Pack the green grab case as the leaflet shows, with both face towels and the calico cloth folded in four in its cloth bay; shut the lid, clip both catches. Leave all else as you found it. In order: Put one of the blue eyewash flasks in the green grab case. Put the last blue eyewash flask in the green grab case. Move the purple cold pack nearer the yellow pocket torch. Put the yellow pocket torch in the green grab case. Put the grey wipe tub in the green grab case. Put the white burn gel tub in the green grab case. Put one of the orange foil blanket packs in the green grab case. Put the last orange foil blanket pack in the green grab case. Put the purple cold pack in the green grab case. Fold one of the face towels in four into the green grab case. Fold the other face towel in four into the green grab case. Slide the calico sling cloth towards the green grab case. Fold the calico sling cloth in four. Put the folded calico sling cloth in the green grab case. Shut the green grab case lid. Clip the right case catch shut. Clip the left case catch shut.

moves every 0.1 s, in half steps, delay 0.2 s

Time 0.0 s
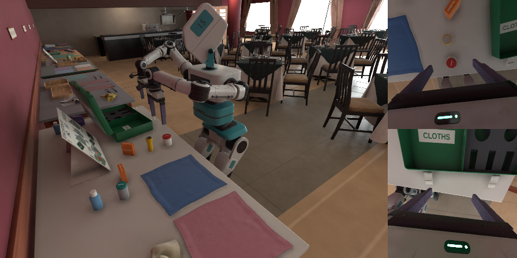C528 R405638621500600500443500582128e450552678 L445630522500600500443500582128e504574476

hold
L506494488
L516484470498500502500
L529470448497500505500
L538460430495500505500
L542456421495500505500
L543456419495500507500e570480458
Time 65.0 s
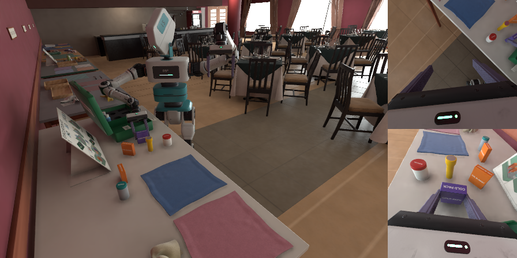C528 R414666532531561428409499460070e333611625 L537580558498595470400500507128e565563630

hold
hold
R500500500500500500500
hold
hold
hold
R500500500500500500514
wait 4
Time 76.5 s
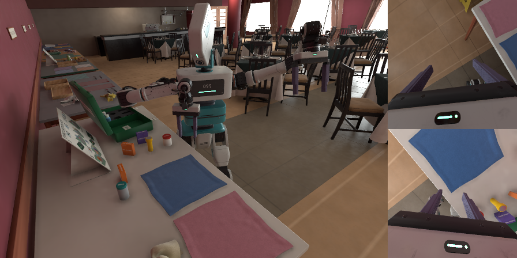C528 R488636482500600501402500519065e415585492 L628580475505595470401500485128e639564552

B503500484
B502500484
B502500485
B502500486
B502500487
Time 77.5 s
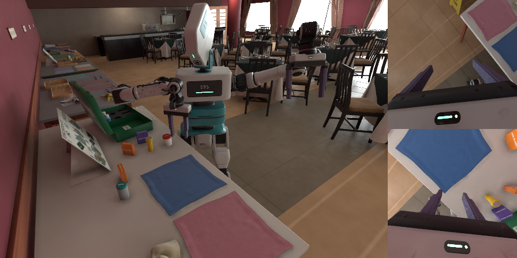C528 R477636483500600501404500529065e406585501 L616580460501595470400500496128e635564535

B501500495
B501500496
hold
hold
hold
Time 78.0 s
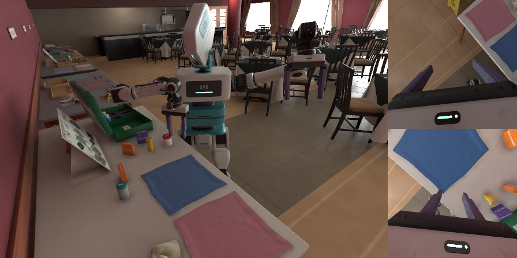C528 R475636483500600501405500532065e404585503 L613580457501595469400500498128e634564531

hold
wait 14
B500500497
B500500486
B500500472
R498500500 L498500498 B500500458
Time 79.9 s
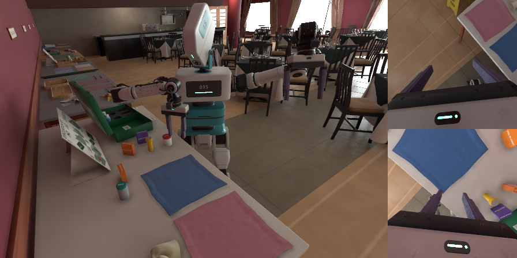C528 R474636483500600501405500533065e404585504 L612580456500595469400500499128e634564531

L496500499 B500500446
R498500500 L498500498 B500500436
L498500498 B500500431
B500500429
B500500429
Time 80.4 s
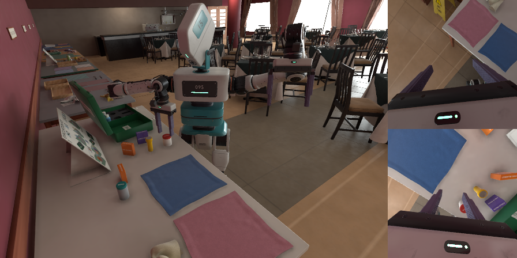C528 R456636492500600500414500550065e393585523 L586580439494595470402500518128e624564510

B500500432
B500500440
B500500450
B500500462
L502500502 B500500476
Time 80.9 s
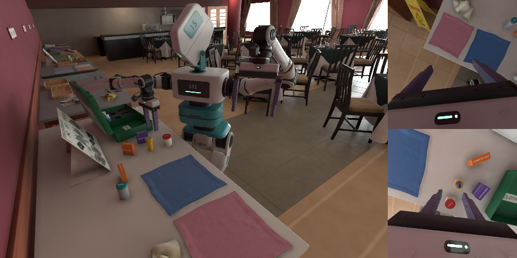C528 R436636509501600500429500570065e382585556 L549580424487595472409500542128e603563483

B500500490
R502500498 L504500499
L504500499
hold
hold
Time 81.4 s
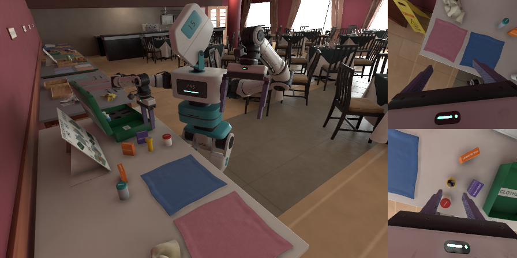C528 R433636513500600500433500574065e381585566 L540580422486595473412500548128e595564476

hold
hold
R496518493500502500500
R491538486500504500495
R487558480500504500500
R489568478498504500500
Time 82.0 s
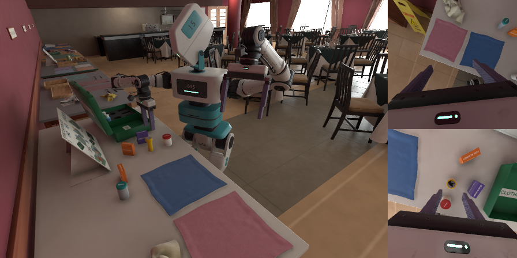C528 R432639512500600500434500575065e381585565 L540580422485595473412500548128e595564477

R493566485498504500500
R496558493
R498544498
R500530500500500500497
hold
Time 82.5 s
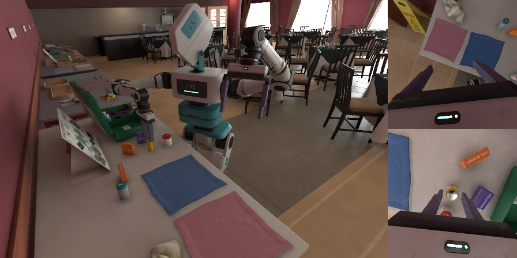C528 R430656508500600500436500577060e381594565 L540580422486595473412500548128e595564476

R500504500
R500500500
hold
R500500500500500500495
hold
R500500500500500500495
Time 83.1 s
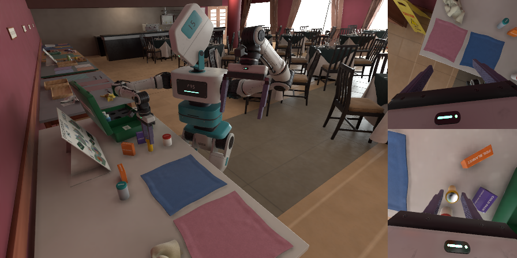C528 R430658508500600500436500577057e381596565 L540580422486595473412500548128e595564476

hold
R500500500500500500495
hold
R500500500500500500495
hold
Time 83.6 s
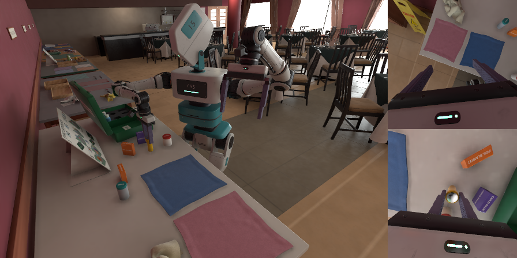C528 R430658508500600500436500577042e381596565 L540580422486595473412500548128e595564476

R500500500500500500495
hold
R500500500500500500495
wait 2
R500476500
R500450500
R500424500e502458498
R498408502
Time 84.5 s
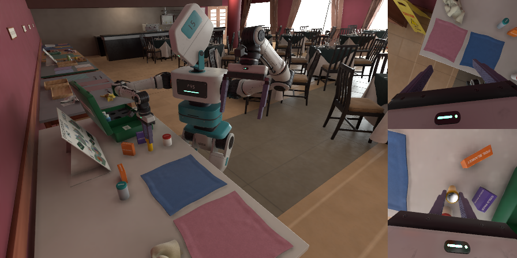C528 R430657508500600500436500577039e381595565 L540580422486595473412500548128e595564476

R488404511500502500500
R477414524500504500500
R457442545500506502500e482466557
R440470563500508502500e476474585
R432488571500510500500e475496600
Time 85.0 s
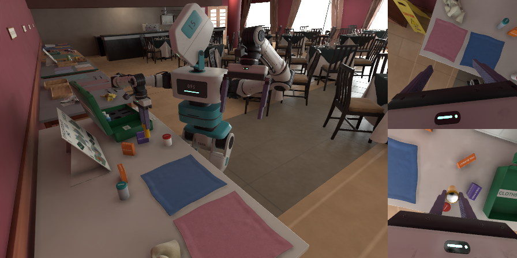C528 R427633511500600500437500578039e380584567 L540580422486595473412500548128e595564476

R430496571502510500500e480510601
R430498571502508500500
R432500571502508502500
R432500571500510502500
R430500573502510500500
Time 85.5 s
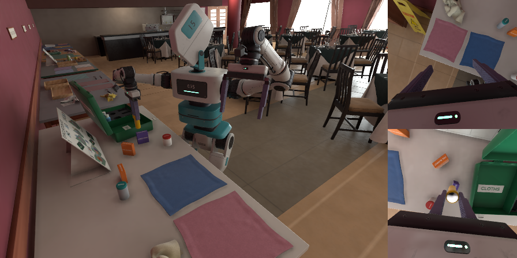C528 R409629530500600499444501583039e375583594 L540580422485595473412500548128e595564476

R430498571502510500500
R430498571500510502500
R430500571500510502500
R430500571502510502500
R430498571502510502500
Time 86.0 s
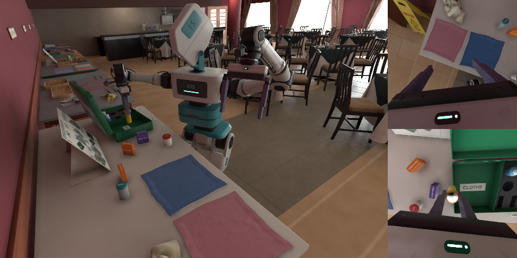C528 R390629549500600499452501588039e378589619 L540580422485595473412500548128e595564477

R430498571500510502500
R429500569500510500500
R429500569502512500500
R429500569502512502500
R427500568500514502500
